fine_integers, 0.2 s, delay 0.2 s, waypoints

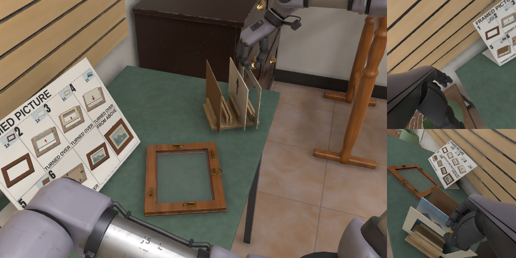R 446 -500 1037, -1 1 -100, 85 52 0, 12, tips 15 33 124, 22 60 125, 5 60 125, -12 61 122, -31 62 109. L 593 425 1119, 0 0 -100, -100 0 0, 96, tips 15 12 123, 26 -105 124, 5 -106 125, -16 -106 122, -40 -102 103. Camera 247 604 1667, 26 -74 -62, -94 -33 -1
44598,-50032,103675,-15306,-27331,-37,1174,1507,3350,12450,2161,6007,12484,500,6041,12540,-1200,6081,12171,-3118,6190,10914,59256,42462,111942,-22214,22215,2,9600,1500,1195,12310,2592,-10540,12445,500,-10616,12531,-1612,-10633,12168,-3972,-10201,10319

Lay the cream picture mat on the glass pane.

44722,-49991,102087,-15310,-27331,-31,1125,1543,3375,12407,2144,6026,12489,500,6033,12469,-1229,6106,12174,-3157,6177,10916,59253,42469,111946,-22214,22215,1,9600,1500,1194,12310,2592,-10540,12445,500,-10616,12531,-1612,-10633,12168,-3972,-10201,10319
